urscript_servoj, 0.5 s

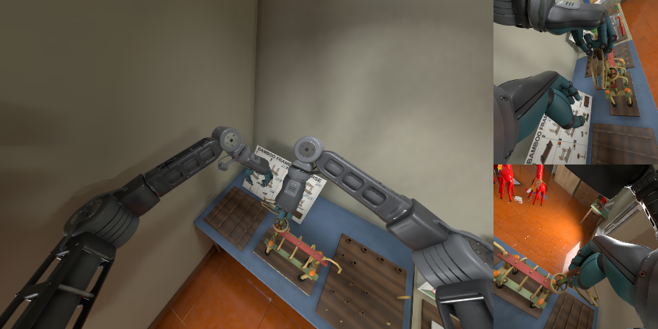R joints 75 30 -74 82 113 -104 -97, 476 -103 411, -1 0 -100, -90 44 1, 11, tips 15 31 125, 24 56 126, 6 57 126, -10 42 58. L joints 74 20 -70 69 97 -71 -48, 596 0 402, 0 0 -100, 1 100 0, 34, tips 15 -22 124, 24 -72 126, 7 -72 125, -10 -40 66. Torso joints 515. Base. Camera 237 7 926, 64 6 -76, 9 -100 0
servoj([1.3100, 0.5197, -1.2832, 1.4347, 1.9758, -1.8140, -1.6927]) # right
rq_move(226) # right
set_thumb([0.015, 0.031, 0.125]) # right
set_index([0.024, 0.056, 0.126]) # right
set_middle([0.006, 0.057, 0.126]) # right
set_ring([-0.010, 0.042, 0.058]) # right
servoj([1.2904, 0.3524, -1.2261, 1.2130, 1.6998, -1.2461, -0.8365]) # left
rq_move(164) # left
set_thumb([0.015, -0.022, 0.124]) # left
set_index([0.024, -0.072, 0.126]) # left
set_middle([0.007, -0.072, 0.125]) # left
set_ring([-0.010, -0.040, 0.066]) # left
set_torso([0.515])
set_base([0.000, 0.000, 0.0000])

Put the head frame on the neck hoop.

servoj([1.3092, 0.5066, -1.2899, 1.4563, 1.9424, -1.8262, -1.7538]) # right
rq_move(255) # right
set_thumb([0.015, 0.040, 0.123]) # right
set_index([0.023, 0.051, 0.124]) # right
set_middle([0.006, 0.053, 0.124]) # right
set_index([0.024, -0.071, 0.125]) # left
set_base([0.000, 0.000, 0.0004])
